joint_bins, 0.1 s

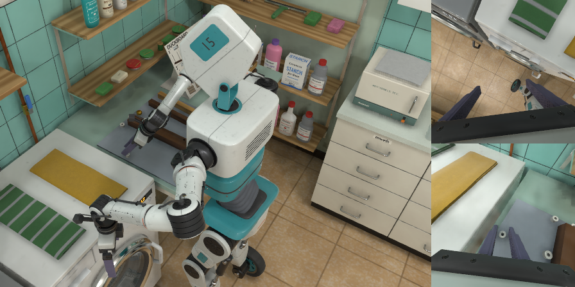R joints 91 7 -118 95 -133 52 86, 523 71 852, 53 26 -81, 44 -90 0, 31. L joints 55 136 -78 130 101 -65 35, 150 517 947, 0 0 -100, 64 -77 -1, 128. Torso joints 385. Base. Camera -519 990 2254, 38 -60 -71, -82 -57 5

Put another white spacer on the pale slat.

128 128 128 128 128 128 128 62 128 128 128 128 128 128 128 255 128 128 128 128
